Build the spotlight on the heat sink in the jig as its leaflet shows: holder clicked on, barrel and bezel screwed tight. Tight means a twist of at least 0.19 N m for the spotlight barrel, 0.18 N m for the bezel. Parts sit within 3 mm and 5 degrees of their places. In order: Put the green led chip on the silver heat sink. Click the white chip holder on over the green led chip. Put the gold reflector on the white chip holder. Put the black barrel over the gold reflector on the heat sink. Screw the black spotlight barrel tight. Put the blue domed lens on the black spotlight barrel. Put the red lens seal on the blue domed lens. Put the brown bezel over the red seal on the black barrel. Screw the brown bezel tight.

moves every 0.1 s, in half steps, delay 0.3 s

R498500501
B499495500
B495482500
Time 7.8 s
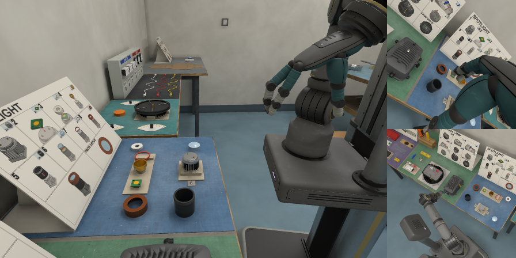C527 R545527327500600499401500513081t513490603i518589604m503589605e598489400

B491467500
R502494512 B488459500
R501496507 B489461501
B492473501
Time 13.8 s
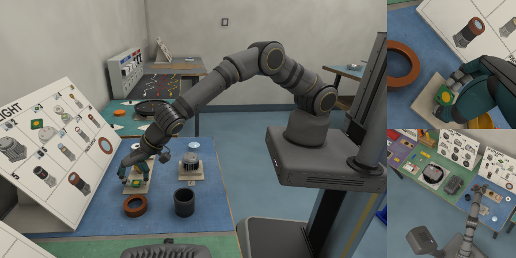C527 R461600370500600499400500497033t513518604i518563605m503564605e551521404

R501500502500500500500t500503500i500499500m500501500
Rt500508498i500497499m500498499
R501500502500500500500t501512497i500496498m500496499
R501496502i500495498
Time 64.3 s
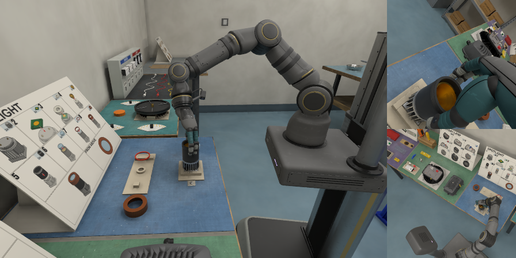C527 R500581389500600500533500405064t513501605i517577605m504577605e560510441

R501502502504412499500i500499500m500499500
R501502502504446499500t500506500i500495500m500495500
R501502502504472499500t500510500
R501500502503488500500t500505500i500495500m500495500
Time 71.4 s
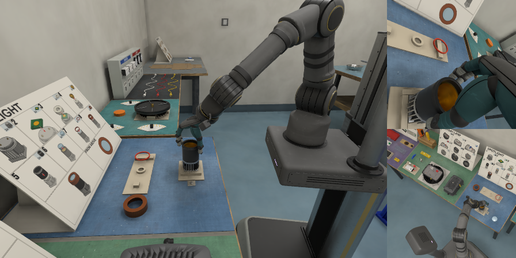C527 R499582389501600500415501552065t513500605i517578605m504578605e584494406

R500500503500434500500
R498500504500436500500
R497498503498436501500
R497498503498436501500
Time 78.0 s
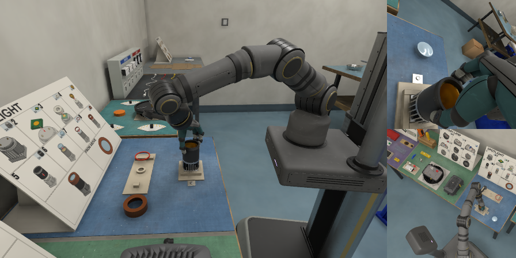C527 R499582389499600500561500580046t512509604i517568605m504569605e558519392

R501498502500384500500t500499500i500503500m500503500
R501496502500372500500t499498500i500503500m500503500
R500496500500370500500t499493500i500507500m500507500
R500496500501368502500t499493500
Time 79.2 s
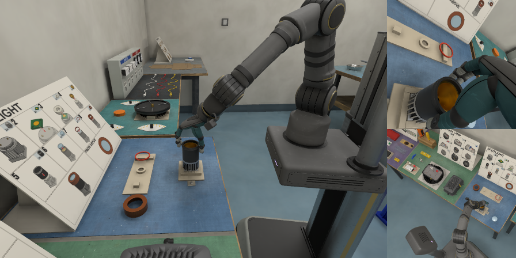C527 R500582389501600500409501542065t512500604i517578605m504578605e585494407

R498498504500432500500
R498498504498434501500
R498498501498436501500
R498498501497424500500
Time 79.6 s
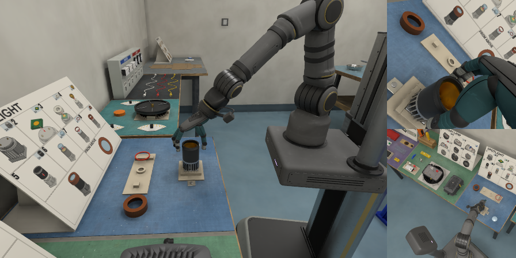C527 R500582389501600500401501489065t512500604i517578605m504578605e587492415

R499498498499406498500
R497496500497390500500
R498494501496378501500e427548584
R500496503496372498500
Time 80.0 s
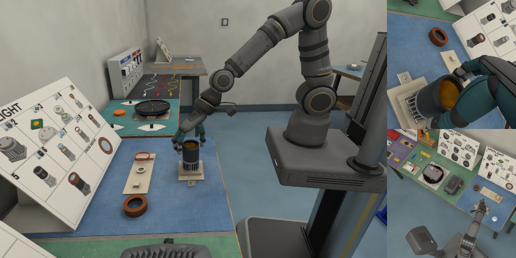C527 R500583389501600501413502450065t512500604i517578605m504578605e584492423

R498498504496370498500
R499500506499370498500
R499502506499370498500
R501502504502384499500
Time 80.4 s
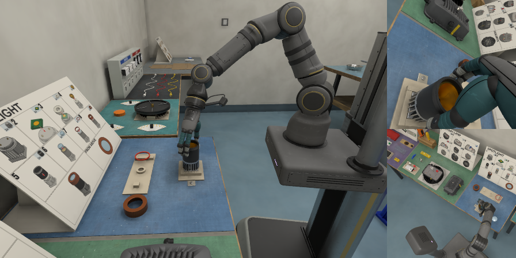C527 R500582389500600501466501406065t512500604i517578605m504578605e572499436

R501502504502410499500
R501502504502440499500t500505500i500495500m500495500
R501500502502468499500t500511500i500489500m500489500
R501500502t501504500i500498500m500499500
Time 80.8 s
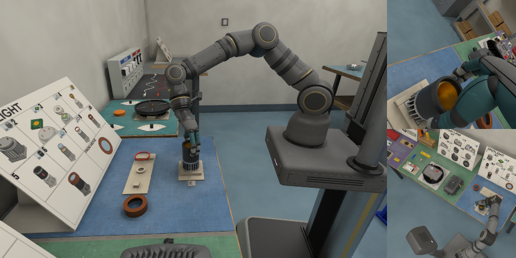C527 R500582389499600500542500409065t512500604i517578605m504578605e556513439

Rt501514500i500492500m500496500
Rt502524497i500485499m500493499
Rt502533492i500478496m500487498
Ri500479496
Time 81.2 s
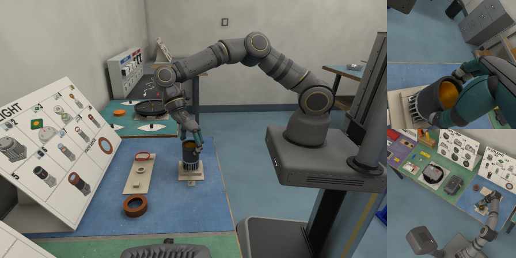C527 R500582390500600501565501424051t512507605i517571605m504571605e552518436

Rt503531491i499477495m500488497
R500500500500520500500t502527494i499481497m500490498
R502500499500562500500t502522495i499484497m501492498
R502500499500602500500t501517497i500488498m501494499
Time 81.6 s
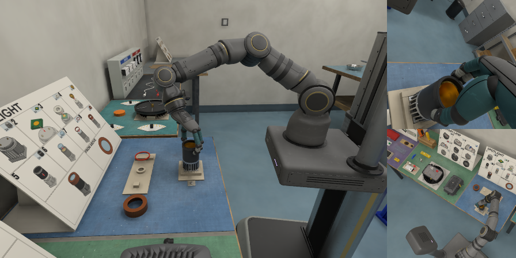C527 R500582390500600501565501424045t513512605i518569605m503569605e552518436

R502500499500624500500t501512498i500491499m500496499
R500498500497630500500t501509499i500494500m500497500
R501500502498628501500t502509499i499495500m500498500
R500500503498622501500t502511499i499494500m500497500
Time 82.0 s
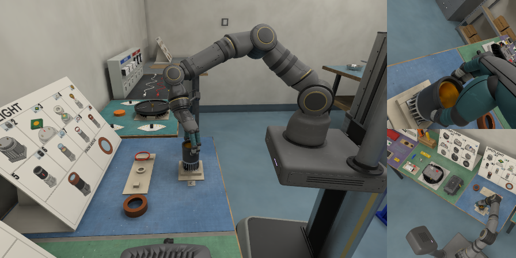C527 R500582389500600501530501405046t512510605i518568605m504569605e557513439

R500500503500608500500t502516498i499490499m500495499
R498498504500594500500t502519497i499488498m500494499
R498498501500582500500t502520497i499487498m500493499
R498500501500574500500
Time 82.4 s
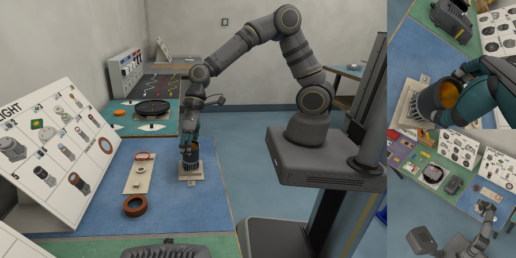C527 R500582389501600500455501410047t512510604i518569605m503569605e572499437

R498500501500568500500t502518497
R498500501500566500500m500494499
R498500501500564500500t502517498i500488499
R500500500500564500500t501516498
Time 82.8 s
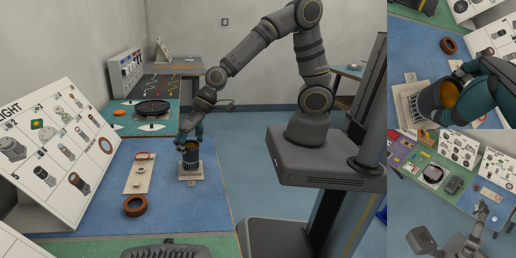C527 R500583389501600500418501443046t513511604i517569605m503569605e581493427

R500498503500564500500i500489499m501495499
R500498503500568500500t501515498i499489499
R497498503501570502500
R497498503501574502500
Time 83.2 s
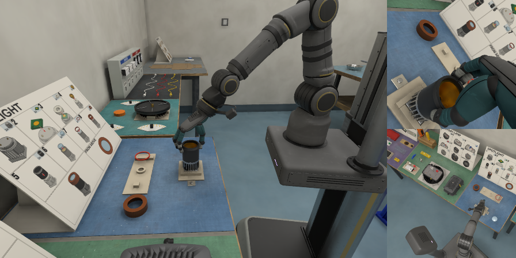C527 R500582389501600499401501483046t513511604i518569605m503569605e587491416

R497500503501582502500
R497500503501594502500
R497500503501608502500t502516498i499488499
R497500503500620500500
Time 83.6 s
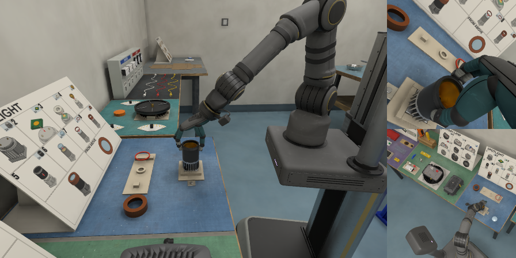C527 R500582389501600499402501520046t513511604i518569605m504569605e587492411

R497500503500628500500
R498500504500632500500
R500500503500632500500t502518497
R501500504500616500500
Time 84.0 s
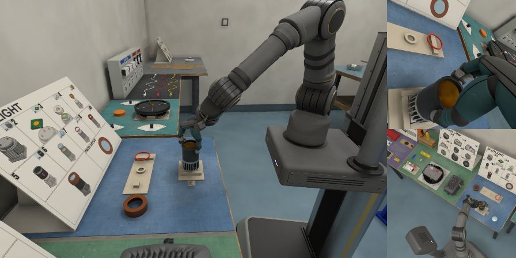C527 R499582389500600499443501582046t513510604i517568605m504569605e579498399

R501500502502574499500
Rt506518498
R501500502499510498500
Rt509517498i499490499m499494499
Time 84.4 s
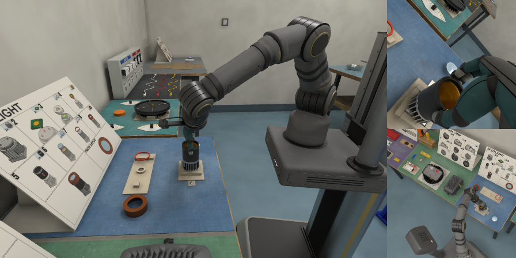C527 R499582389499600500504500600046t509510604i518568605m504569605e570507392

hold
Rt506510500i499494500m499497500
Rt500502500i499499500m500499500
R500500503500500500500t499499500i500501500m501501500
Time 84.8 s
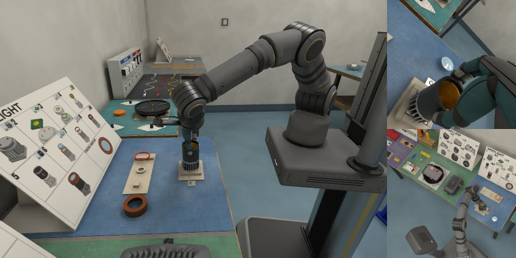C527 R499582389499600500512501599046t509510604i519568606m504569605e568510391

Rt500499500i500501500m501502500
R500494503t500499500i500502500m501503500
R501478504t500498500i500503500m500503500
R502460509t501495500i500505500m500505500
R504444517500496500500t503493500i499506500m499505500
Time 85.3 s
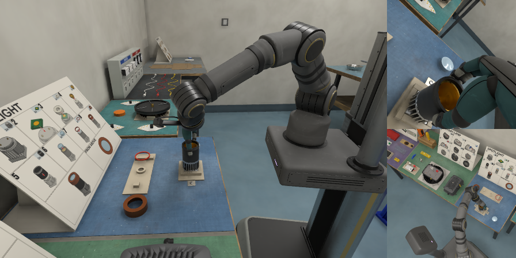C527 R499582389499600500512500599050t508508604i519570606m504571605e568510391

R505444537500494500500t504494500
R506462573500492500500t503498500
R508488603500490500500
R512514620500488500500t501501500
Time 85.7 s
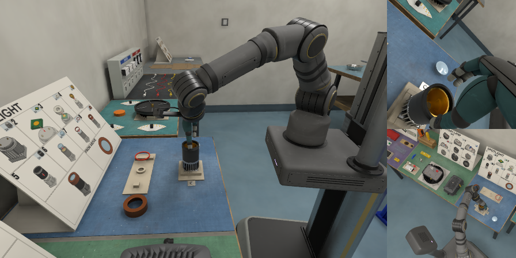C527 R500575391499600500511500599061t510502604i518575606m504576605e569508392

R512536620500486500500
R511558610500486500500
R509570592500486500500
R505576566500488500500
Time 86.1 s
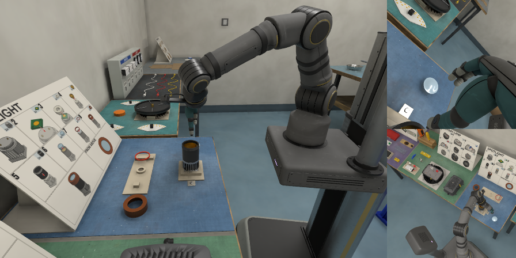C527 R501575410499600499503501600063t512501604i518577606m504577605e575500401

R502570540500490500500
R500560518500492500500
R499542506
R501524502
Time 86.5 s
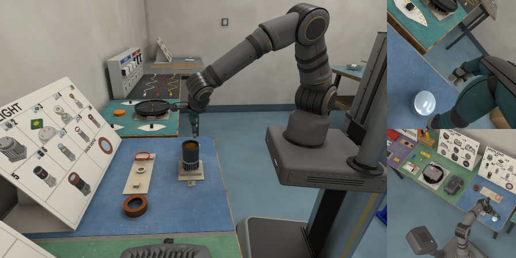C527 R502588423500600499496501600063t512501604i518577606m504577605e573500403

hold
hold
hold
R497514500
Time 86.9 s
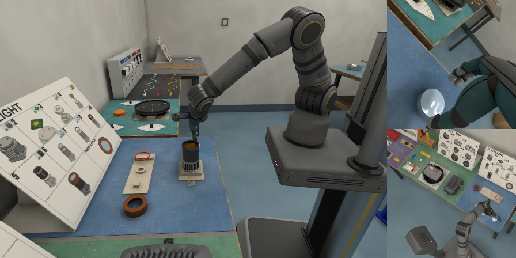C527 R502593424500600499493501600063t512501604i518577606m504577605e571502402

R494528499
R496536501
R500534503t501504500i500499500m500497500
R501526502i500497500m500496500
R501518502t500506500i500494500m500494500
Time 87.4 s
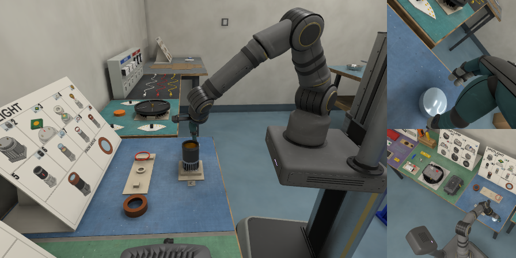C527 R502596424499600499493501600063t512501604i518577606m504577605e570503401

R500510500t500506500i500490500m500495500
Rt500505500i500491500m500495500
Rt500505500i500497500m500495500
Rt500505500i500498500m500495500
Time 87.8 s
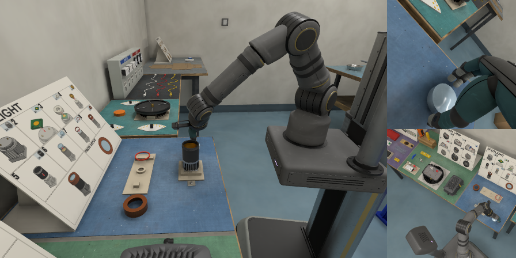C527 R502601424500600499494501600056t513505604i518574606m504573605e568505400

R500498503t500508500i500494499m500498500
Rt500501500i500499500m500498500
Rt500505499i500496499
R498498501t501512498i500492499m500496499
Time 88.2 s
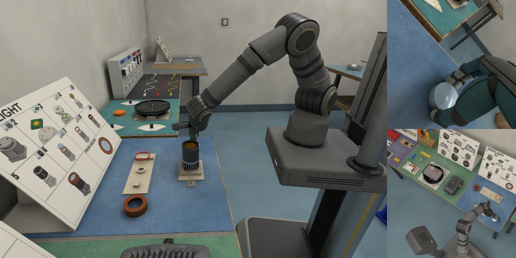C527 R502601424499600499494501600043t513511604i518566606m504567605e567505399

R498496501t501514498i500490498m500495499
R500490503t501510499i500493499m500496499
R500478503t501508499
R500466503t500505500i499496500m500498500
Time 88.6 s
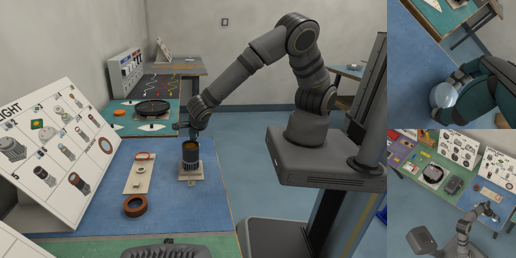C527 R502601424499600499494501600038t513514604i518564605m504565605e567505400

R498460501t500504500i499497500
R500460503t500503500
R500472503t500503500i500498500m500499500
Rt500502500
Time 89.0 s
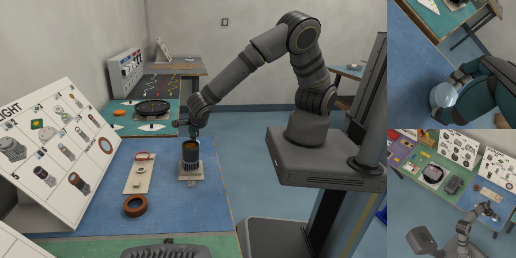C527 R502597424499600499494501600039t513513604i518564605m504565605e569503401

Ri500499500
Rt500502500
hold
R500496500t500502500
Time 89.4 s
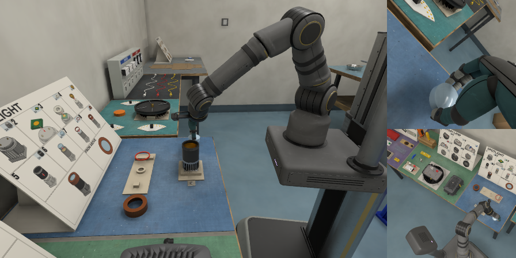C527 R502593424499600499493501600040t513512605i518564606m504565605e571502402

R499476498
R498452491
R498428476t500501500
R497418453
R493418423500500497500
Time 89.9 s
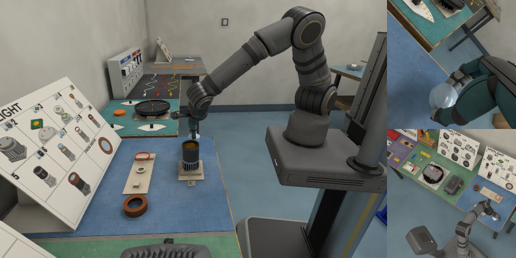C527 R502591424499600499494501600040t513512605i518564606m504565605e571501402

R490428401
R489444384
R491460383499500498500
R493482391
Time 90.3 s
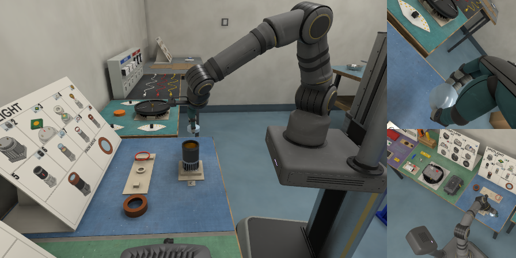C527 R501577414500600500493500600040t512511605i518564606m504565605e576498403

R493500410499500498500
R495518444
R497526474
R501520494
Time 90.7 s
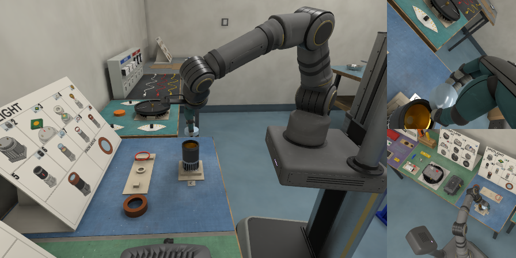C527 R500571394501600499493501600040t512511605i518564606m504565605e574502397

R500510500
hold
hold
hold
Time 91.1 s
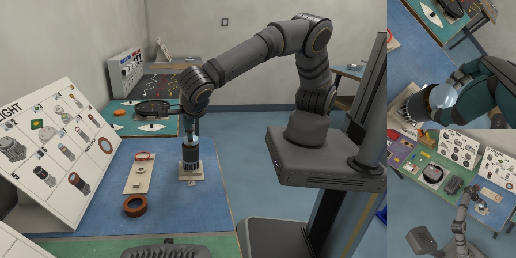C527 R499574389501600499494501600040t512511605i518564606m504565605e572505393

R500500503499500508500
R500502503498500517500
R501504504498500520500
R503506503498500517500
R503506503
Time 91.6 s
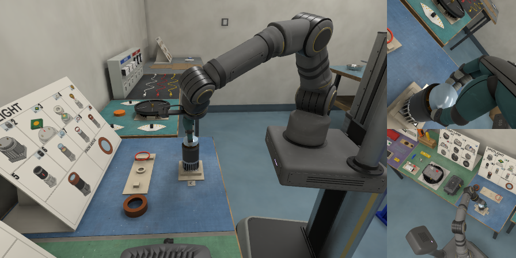C527 R499575389497600499493501600040t512511605i518564606m504565605e573504394

R503504503500500500500
R498502501501500486500
R494502502501500476500
R494504502501500479500
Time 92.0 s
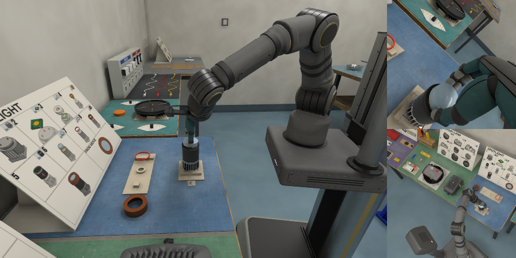C527 R499576389490599498493501600040t512511605i518564606m504565605e575503394

R497502503
hold
hold
hold
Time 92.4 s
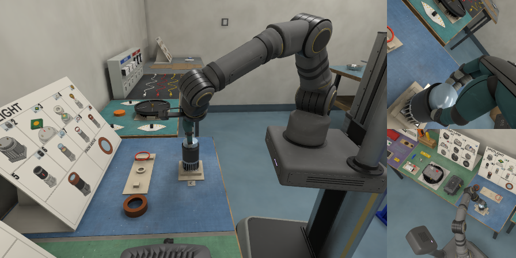C527 R499576389501600499493501600041t513511605i518564606m504565605e571506393

R498502501
R497504503
Rt500501500i500499500m500500499
Rt500499500i500501500m500501500
R498502501500498500500t500498500i500502500m500502500
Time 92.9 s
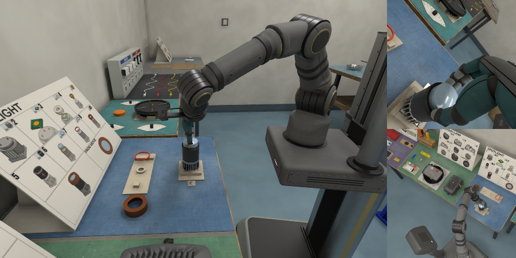C527 R499577389501600499493501600041t513511605i518564606m504565605e571506393

Rt500498500i500503500m500503501
Rt500497500i500503500m500504501
R500498503t500494500i500507500m500508501
R500486503t500494500i500508500m500512500
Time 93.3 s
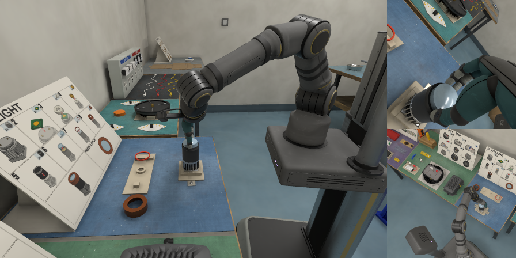C527 R499577389501600499493501600043t512510605i518566606m503565605e571506393

R495472504t500499500i500503500m500508500
R484460506500494500500t500496500i500505500m500506500
R466460513500486500500t500494500i500507500m500505500
R438474526500478500500m500504500
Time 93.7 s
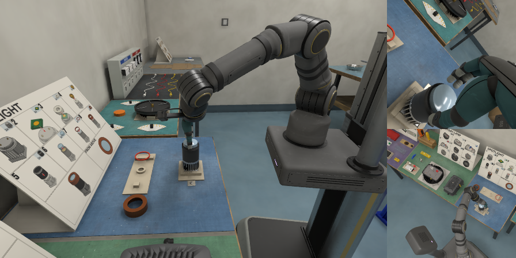C527 R498576389501600499493501600056t512505605i518573606m503574605e571506393

R414490538500474500500
R395508543501470502500
R388522544500466503500
R388532544500464503500
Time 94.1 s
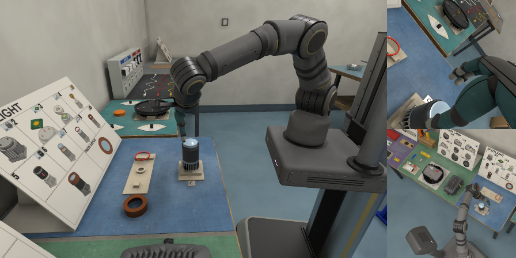C527 R491570391502600499484501599067t512499605i518579606m503579605e570506394

R391540544500464503500
R401550541500466503500
R416562534498466504500
R438568526498468504500
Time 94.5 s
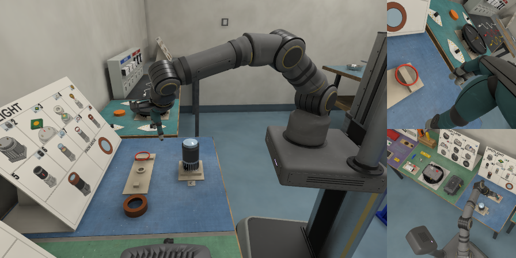C527 R472574399502600500464501593068t512499605i518580606m503580605e559514396

R459566516498472504500
R479558509500480503500
R494546505498488501500
R500526503498494501500
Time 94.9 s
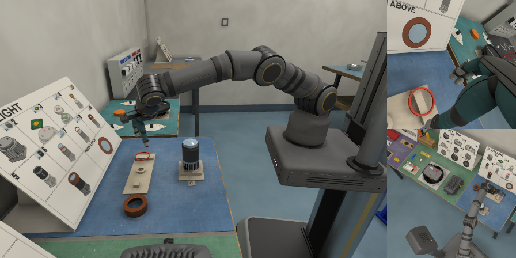C527 R458584404501600500447501585068t512499605i518580606m503580605e550525400

hold
hold
hold
R501514502
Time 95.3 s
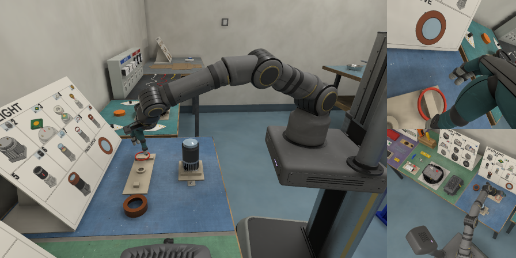C527 R457592404500600499440501580068t512499605i518580606m503580605e549526400

R503528500
R503534500
R501528502
R500522503
R500516503t500501500i500499500m500497500
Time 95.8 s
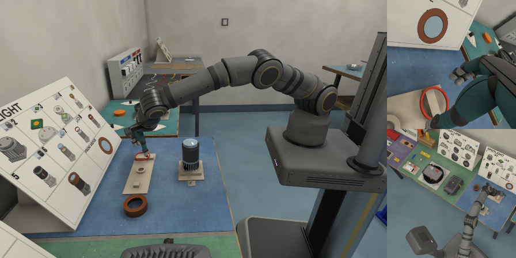C527 R457594404500600499440501580068t512499605i518580606m503580605e549527400

R501512502t500503500i500497500
R501508502t500506500i500494500m500494500
Rt500510500i500490500m500494500
R501500502500498500500t500509500i500491500
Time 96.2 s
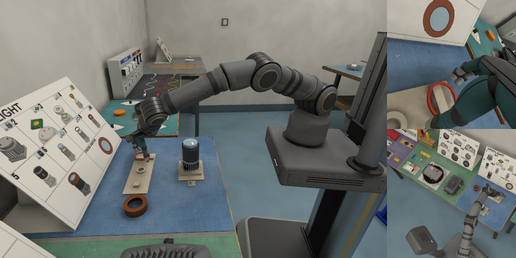C527 R457599404500600499440501580068t512499605i518580606m503579605e548529399

Rt500503500i500498500m500495500
R501498502500500500500t500502500i500497500m500495500
Rt500500499i500499500m500499500
R501500502500500500500t500505499i500496499m500500499
